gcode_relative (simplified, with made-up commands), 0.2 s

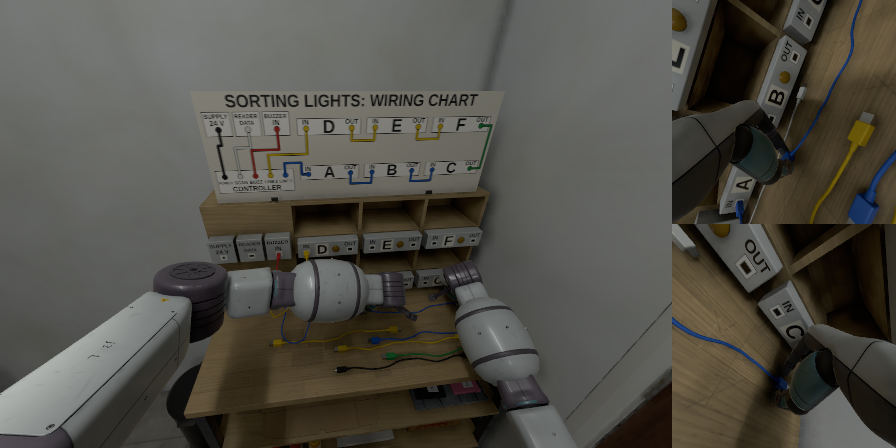R 812 -443 21, 0 -47 -88, 100 0 0, 16, tips 21 33 154, 23 83 155, 8 54 93. L 768 -88 34, 13 45 -88, -96 27 0, 1, tips 23 -44 153, 24 -75 156, 9 -56 79. Base. Head 0 29. Camera 157 0 694, 88 0 -48, 0 -100 0

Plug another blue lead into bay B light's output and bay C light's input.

T1 G91 G1 X0.0 Y0.0 Z0.0 A0.0 B0.0 C0.0 S7.7
T1 M100 (thumb) 0.0 4.8 0.0
T1 M100 (index) 0.1 -4.0 0.0
T2 G91 G1 X0.0 Y0.0 Z0.0 A0.0 B0.0 C0.0 S0.0
